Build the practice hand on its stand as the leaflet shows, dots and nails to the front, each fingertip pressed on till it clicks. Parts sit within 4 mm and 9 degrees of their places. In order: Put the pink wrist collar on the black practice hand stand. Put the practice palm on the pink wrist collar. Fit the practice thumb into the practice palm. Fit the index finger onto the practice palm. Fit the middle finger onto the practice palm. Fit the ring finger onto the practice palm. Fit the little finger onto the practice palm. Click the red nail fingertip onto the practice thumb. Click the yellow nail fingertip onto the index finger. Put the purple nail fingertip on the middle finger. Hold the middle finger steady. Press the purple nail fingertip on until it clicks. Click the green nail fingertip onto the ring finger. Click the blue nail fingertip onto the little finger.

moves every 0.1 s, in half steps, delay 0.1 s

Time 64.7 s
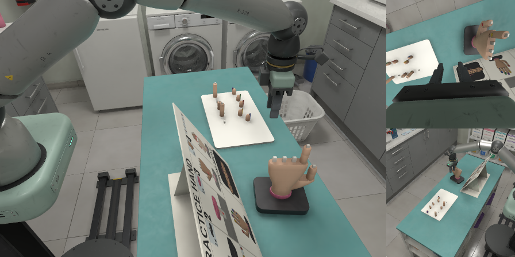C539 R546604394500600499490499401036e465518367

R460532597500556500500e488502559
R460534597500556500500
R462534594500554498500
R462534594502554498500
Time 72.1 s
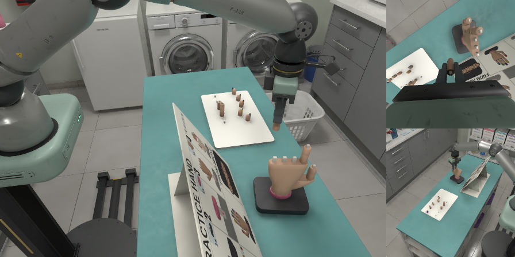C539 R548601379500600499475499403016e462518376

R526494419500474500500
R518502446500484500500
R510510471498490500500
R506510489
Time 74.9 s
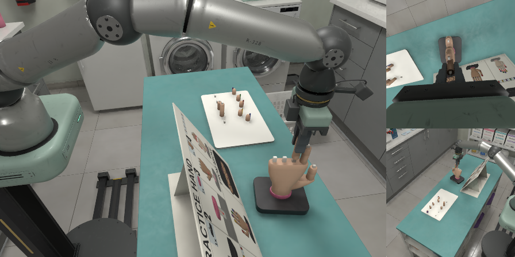C539 R555605359500600500495500400016e466530366

R498524500
R500520500
R500510500
R502506500
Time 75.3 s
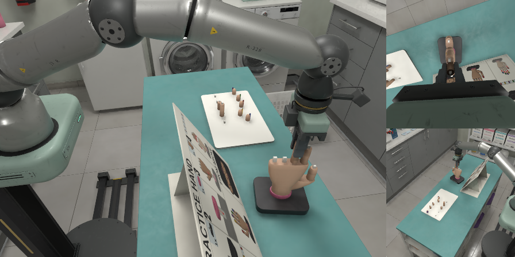C539 R554609359500600500495500400016e467531366

hold
hold
R500506498500500500520
hold
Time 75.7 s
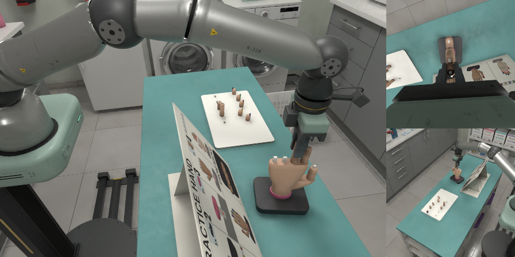C539 R555609359500600500495500400016e467531366

hold
hold
R500496502
R500486500
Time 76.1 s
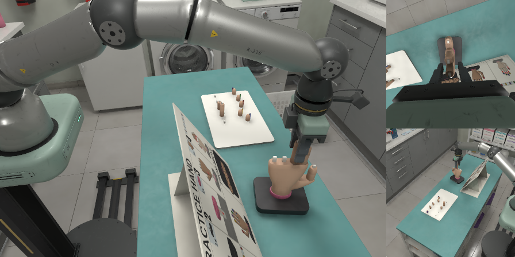C539 R555610359500600500495500400036e467531366

R500472500
R500452500
R499440504500502500500
R494446515500506500500
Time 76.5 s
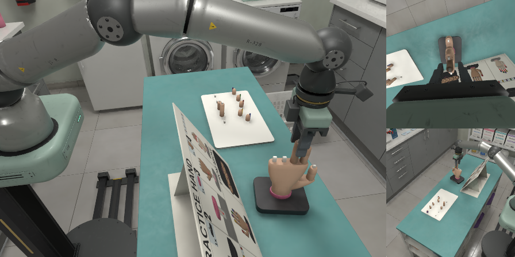C539 R555603359500600500495500400036e466529366

R488462531500512500500
R480476554500522500500
R474486571500530500500e478454527
R470492581500534500500
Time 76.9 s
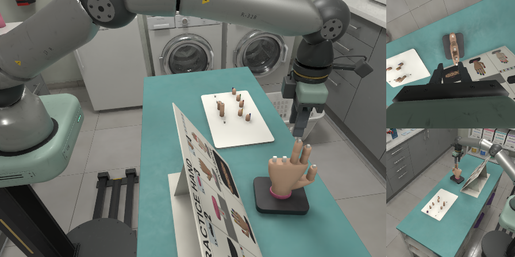C539 R552594366500600501485501401036e463522370

R470498583500536500500
R470502583500536500500
R470506581500534500500
R470508583500534502500
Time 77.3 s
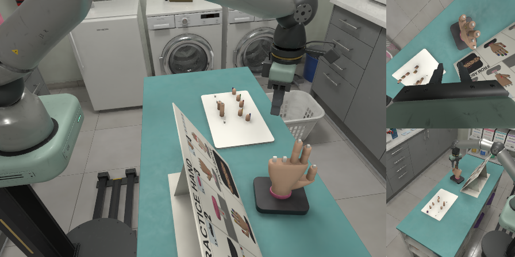C539 R545594384501600500459500409036e458513378

R470510585500536502500
R468510582500536500500
R468510580500534500500
R468512580500534500500
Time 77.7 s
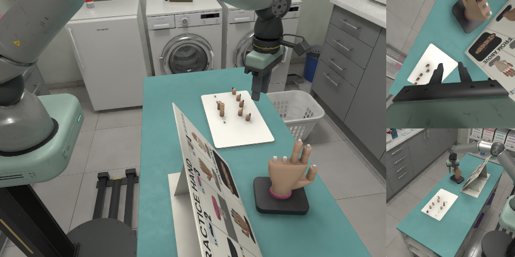C539 R538596403500600500435500424036e454508388

R470516583500536500500
R468518582502536500500
R468524582502534500500
R470530581500534500500
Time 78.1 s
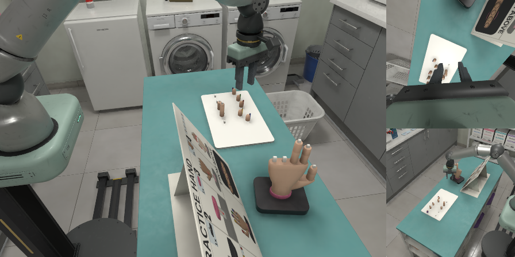C539 R531599422500600500417500444036e451506399

R470534583500534500500
R470544581500534500500
R471554579500534500500e499522546
R474566571500532500500e506530543
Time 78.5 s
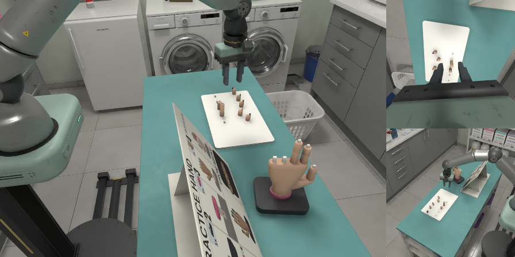C539 R525607440500600500405500468036e450508410

R477576561500526500500
R484578544500518500500
R490574527500510498500
R496558512500504498500
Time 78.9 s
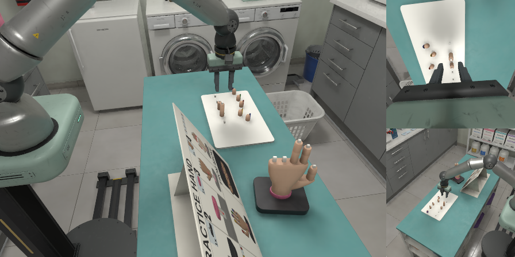C539 R520623453500600500401500488036e451516420

R497540504500502500500
R500522500
R500510500
R500504500
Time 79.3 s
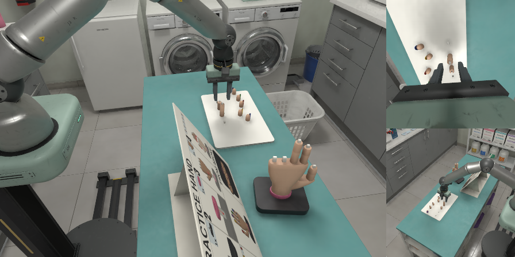C539 R519633455500600500400500490036e453521422

hold
hold
R500508500500496500500
R500520500500494500500
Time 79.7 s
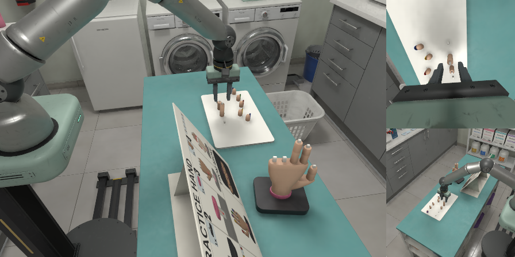C539 R519634455500600500400500490036e454522422

R502536500500494500500
R502542500
R500538500
R500526500
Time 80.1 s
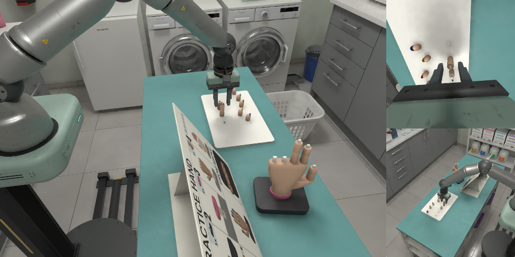C539 R519641455500600500401500486036e456526423

R500516500
R500508500
hold
hold
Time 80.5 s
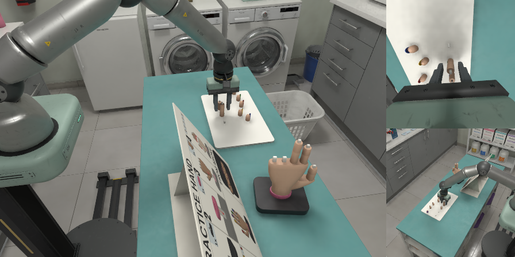C539 R519645455500600500401500486036e457529424

R500500500500498500464
hold
hold
hold
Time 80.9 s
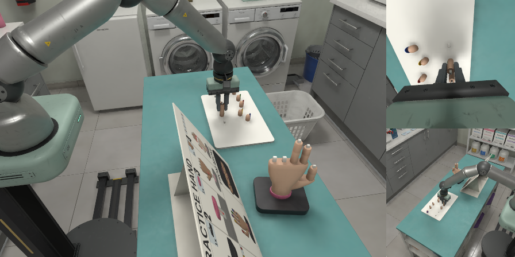C539 R519645455500600500401500485016e457529424

R500498500
R500490500
R500480498
R504472488500496500500
R508468473500490500500
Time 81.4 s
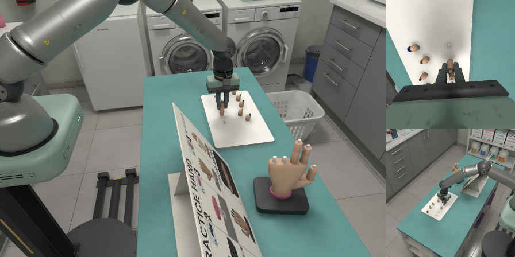C539 R519642455500600500401500485016e456527423

R515462452502482500500
R522458432502474500500
R525460421500468500500
R526462419498464500500
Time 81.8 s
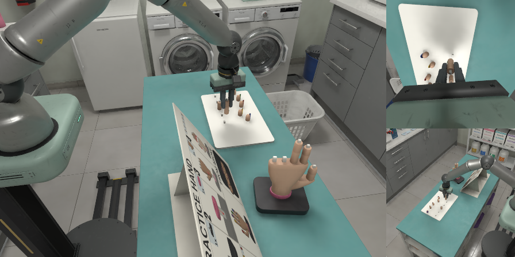C539 R523633442501600501405501469016e456521415

R524462417500464502500
R524464417500466502500e507482434
R526466417500466500500
R526466415500464500500
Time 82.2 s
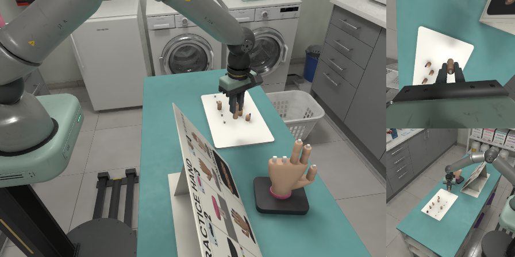C539 R529625424500600500417500444016e458516402

R526464417500464500500
R526464417500466500500
R526466417500466500500
R528466417500464500500
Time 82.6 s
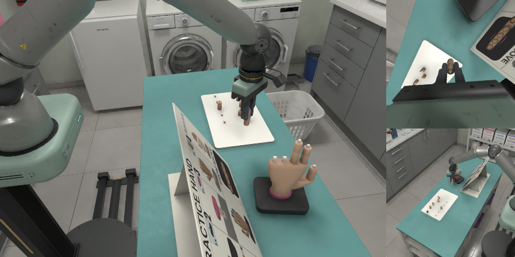C539 R535617405500600501435500424016e458513389

R528466417500464500500
R526468417500466500500
R524470417500466500500
R524470415500466500500
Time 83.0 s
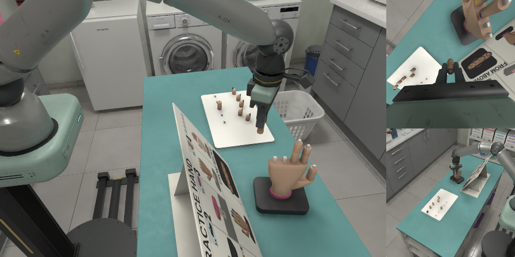C539 R540609386500600501459501409016e459514378

R526470415500466500500
R528470417500464500500
R525474425498468500500
R521480438500474500500
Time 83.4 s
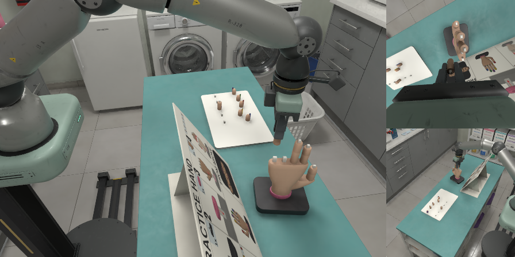C539 R546603367500600501485501401016e460517368

R514494460500482500500
R507506477498490500500
R503510492
R500508498500500500500
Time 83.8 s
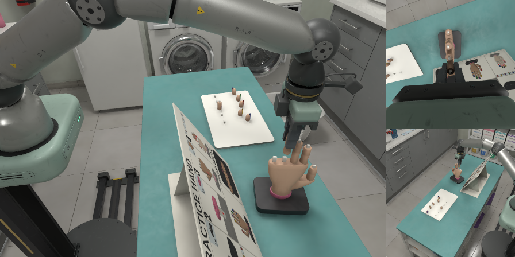C539 R549602359500600500497500400016e462521363

R500504500
hold
hold
R500500500
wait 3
R500506502500502500500
R499512504500504500500
